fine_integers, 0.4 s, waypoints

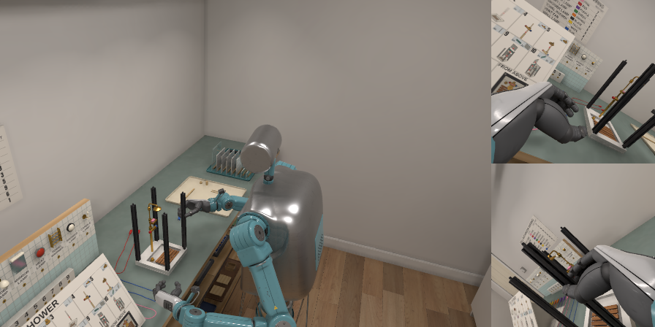R 444 14 211, 6 100 0, 100 -6 0, 10, tips 15 33 124, 20 58 125, 4 58 125. L 348 303 111, 36 -89 -26, -93 -38 0, 31, tips 15 -23 125, 21 -70 125, 4 -70 125. Base. Camera -190 1142 1125, 28 -85 -46, -94 -34 6
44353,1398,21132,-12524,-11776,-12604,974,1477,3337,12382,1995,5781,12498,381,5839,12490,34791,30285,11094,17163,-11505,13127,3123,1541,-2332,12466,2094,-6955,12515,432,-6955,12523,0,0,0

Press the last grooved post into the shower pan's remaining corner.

44339,1397,20471,-12531,-11771,-12594,0,1642,5186,11727,1978,4597,12054,438,5241,12210,34788,30283,11094,17162,-11505,13127,3112,1558,-2332,12471,2092,-6976,12519,429,-6926,12477,19,-20,-1
